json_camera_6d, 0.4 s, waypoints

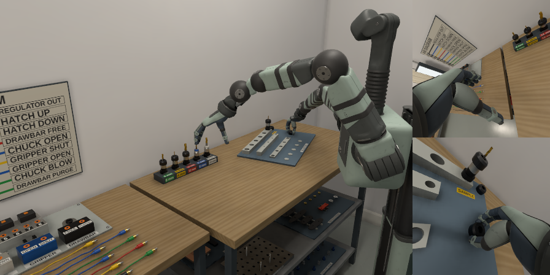R 503 -31 2050, 3 94 35, -38 -31 87, 26, tips 13 20 104, 21 59 105, 5 59 105, -8 34 52. L 21 12 1186, 3 94 35, 98 4 -19, 81, tips 13 10 103, 18 -89 104, 3 -89 105, -11 -90 102. Base. Camera 1579, -3 -94 -35
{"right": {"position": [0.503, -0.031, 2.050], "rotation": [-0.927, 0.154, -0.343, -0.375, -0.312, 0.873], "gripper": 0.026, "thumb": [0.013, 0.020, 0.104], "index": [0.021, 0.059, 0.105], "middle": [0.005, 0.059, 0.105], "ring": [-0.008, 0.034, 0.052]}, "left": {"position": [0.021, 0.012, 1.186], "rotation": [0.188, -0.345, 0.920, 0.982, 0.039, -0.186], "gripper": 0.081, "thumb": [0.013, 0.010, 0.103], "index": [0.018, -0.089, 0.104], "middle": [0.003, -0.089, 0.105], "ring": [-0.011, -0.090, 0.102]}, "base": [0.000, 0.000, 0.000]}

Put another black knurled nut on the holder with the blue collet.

{"right": {"position": [0.502, -0.037, 2.047], "rotation": [-0.925, 0.152, -0.348, -0.379, -0.311, 0.871], "gripper": 0.012, "thumb": [0.014, 0.027, 0.103], "index": [0.019, 0.055, 0.104], "middle": [0.005, 0.056, 0.104], "ring": [-0.008, 0.034, 0.050]}, "left": {"position": [0.021, 0.012, 1.186], "rotation": [0.188, -0.346, 0.919, 0.982, 0.039, -0.185], "gripper": 0.081, "thumb": [0.013, 0.010, 0.103], "index": [0.018, -0.089, 0.104], "middle": [0.003, -0.089, 0.105], "ring": [-0.011, -0.090, 0.102]}, "base": [0.000, 0.000, 0.000]}
